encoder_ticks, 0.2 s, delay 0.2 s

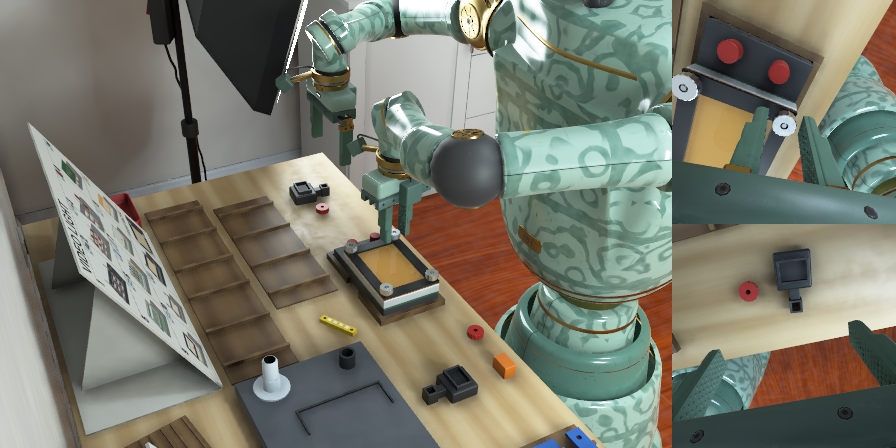R joints 8 73 3 136 121 -126 -94, 347 -366 118, 1 0 -100, 2 -100 0, 110. L joints 99 -14 -105 93 113 -90 56, 333 -135 65, 0 0 -100, -98 -19 0, 28. Torso joints 241. Base. Camera 871 808 825, -34 -75 -57, -91 42 -1
2144,2876,2080,3593,3426,613,984,110,3179,1889,849,3107,3335,1022,2682,28,241,0,0,2048

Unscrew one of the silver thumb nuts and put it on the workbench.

2144,2876,2080,3592,3426,613,984,110,3109,1905,905,3110,3305,925,2083,28,241,0,0,2048
